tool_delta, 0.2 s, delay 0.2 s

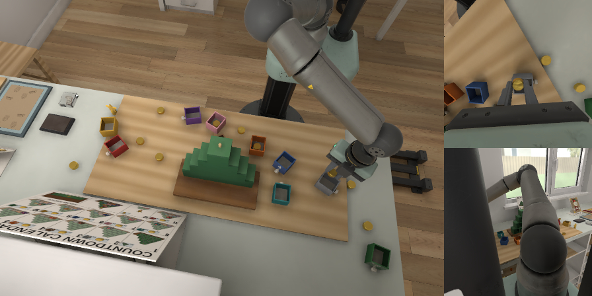R 344 740 303, -8 99 7, 77 10 -62, 23. Base. Camera 819, 2 89 46, 100 -2 0

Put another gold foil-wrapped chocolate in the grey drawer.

R481502508502499501495 B500500500
